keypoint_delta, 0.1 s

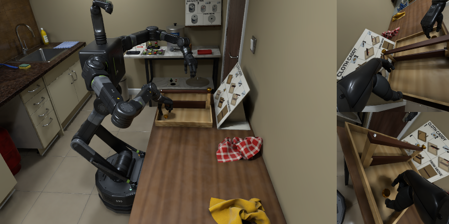R -49 776 1223, 1 100 0, 86 -1 51, 26, tips 15 17 124, 15 74 125, 6 44 74, -10 40 66, -22 39 60. L 118 643 1500, 0 100 0, -45 0 89, 69, tips 15 -5 125, 24 -89 125, 6 -89 125, -10 -41 66, -22 -39 60. Base. Camera 833, -2 54 84, 100 4 0

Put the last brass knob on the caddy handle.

R500502501495500497503500502t499500500i500503500m500500501r499500500l500500500 L500500500t500500500i500500500m500500500r500500499l500500499 B500500500
